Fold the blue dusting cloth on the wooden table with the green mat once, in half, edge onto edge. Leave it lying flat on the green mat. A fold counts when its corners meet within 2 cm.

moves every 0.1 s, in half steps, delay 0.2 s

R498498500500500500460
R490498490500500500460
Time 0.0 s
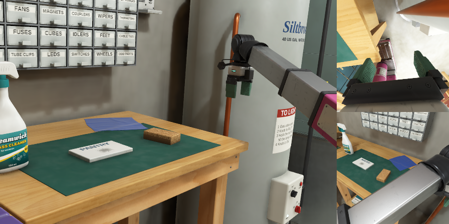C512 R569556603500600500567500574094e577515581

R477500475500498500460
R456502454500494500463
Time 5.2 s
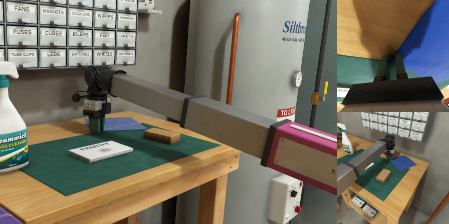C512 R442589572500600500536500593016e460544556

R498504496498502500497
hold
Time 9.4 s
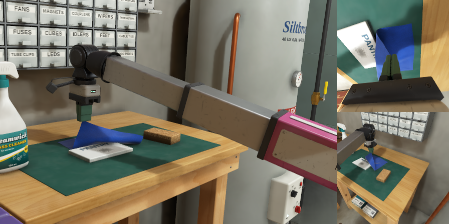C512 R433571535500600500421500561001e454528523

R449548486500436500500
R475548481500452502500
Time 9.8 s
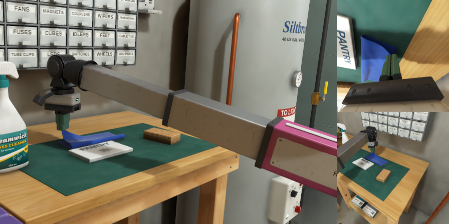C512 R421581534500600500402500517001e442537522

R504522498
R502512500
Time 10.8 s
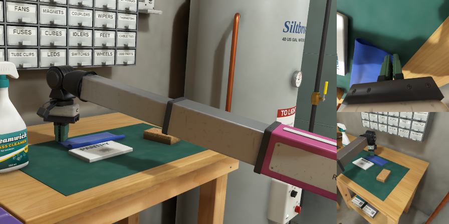C512 R421587532500600500400500508026e443542521

R500498500
hold
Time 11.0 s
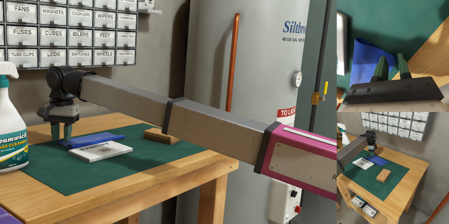C512 R421587532500600500400500508026e443542521

hold
R500476500
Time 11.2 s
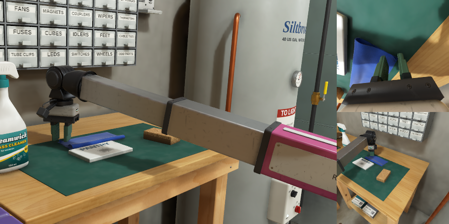C512 R421587532500600500400500508026e443542520

R502454500
R504436498
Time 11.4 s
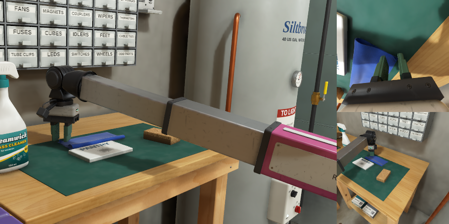C512 R421585532500600500400500508026e443540520

R510426492
R521418483
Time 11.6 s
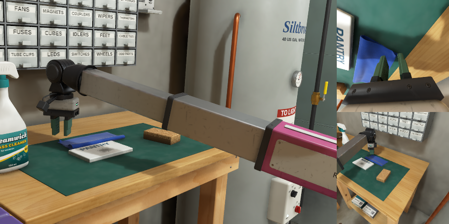C512 R422578532500600500400500508026e443534520

R529424475
R531438473
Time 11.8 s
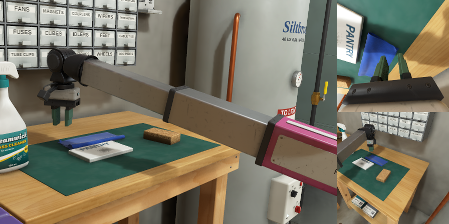C512 R424570530500600500400500508026e445526519

R525456477
R514476489
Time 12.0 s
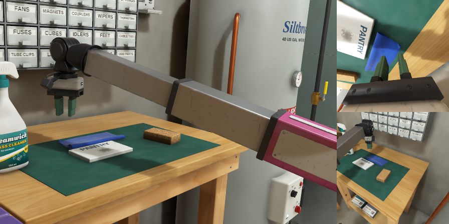C512 R427563527500600500400500509026e448520516

R504492496
hold
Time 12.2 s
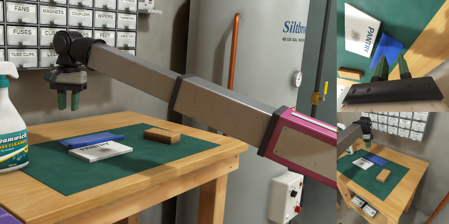C512 R429560526500600500400500509026e450518514

hold
hold
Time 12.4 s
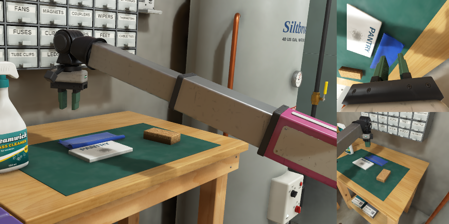C512 R429560526500600500400500509026e450517514

hold
R502498502
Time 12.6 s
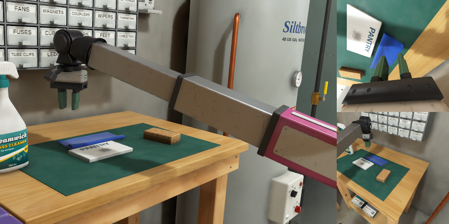C512 R429560526500600500400500509026e450517514

hold
hold
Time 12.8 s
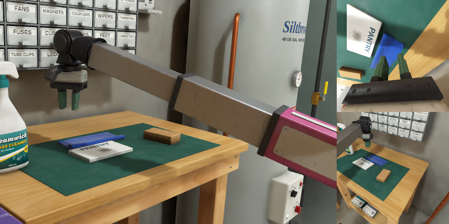C512 R429560526500600500400500509026e450517514

hold
hold
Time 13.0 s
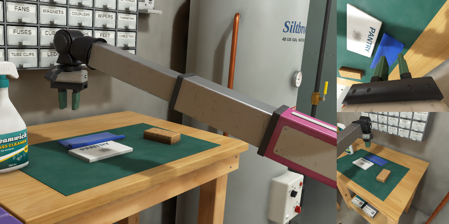C512 R429560526500600500400500508026e450517514

hold
hold
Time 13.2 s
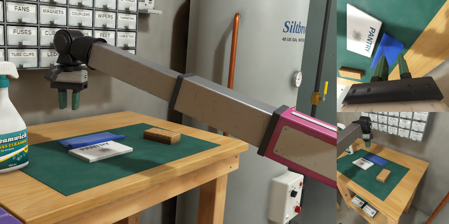C512 R429560526500600500400500508026e450517514

hold
hold
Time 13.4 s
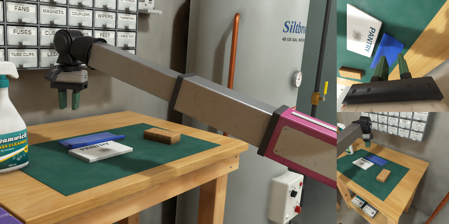C512 R429560526500600500400500508026e450517514

hold
hold
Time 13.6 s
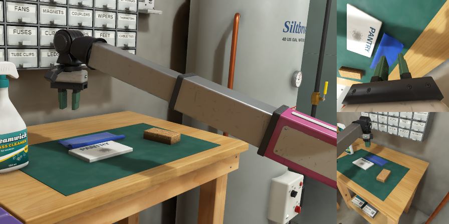C512 R429560526500600500400500508026e450517514

done
